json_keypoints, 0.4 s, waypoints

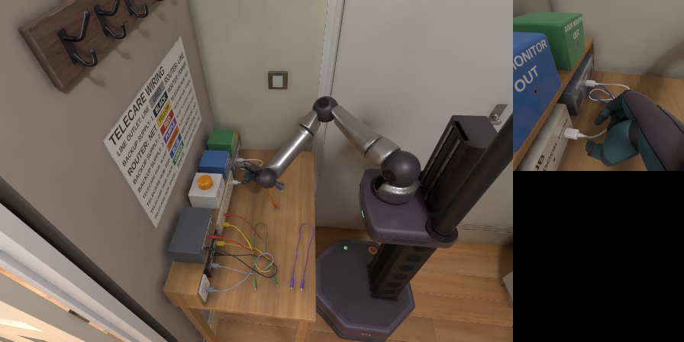R 626 -155 866, 59 -6 -81, -11 -99 0, 15, tips 15 26 125, 15 68 126, 6 43 72, -10 41 65, -21 39 59. Base. Camera 394 685 1845, 14 -67 -73, -99 -13 -6
{"arm": {"points": [555.9, -147.1, 963.3, 628.0, -137.3, 866.3, 624.2, -172.3, 866.3], "thumb": [14.7, 25.6, 124.6], "index": [15.3, 68.2, 125.6], "middle": [6.0, 43.3, 72.4], "ring": [-10.2, 40.9, 65.5], "little": [-21.3, 39.0, 59.2]}, "base": [0.0, 0.0, 0.000]}

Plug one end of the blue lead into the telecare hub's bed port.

{"arm": {"points": [508.5, -147.7, 985.1, 580.5, -137.8, 888.0, 576.6, -173.1, 888.0], "thumb": [14.9, 25.6, 124.6], "index": [14.8, 67.9, 124.9], "middle": [6.0, 43.3, 74.4], "ring": [-10.2, 39.9, 65.8], "little": [-21.0, 39.1, 59.3]}}
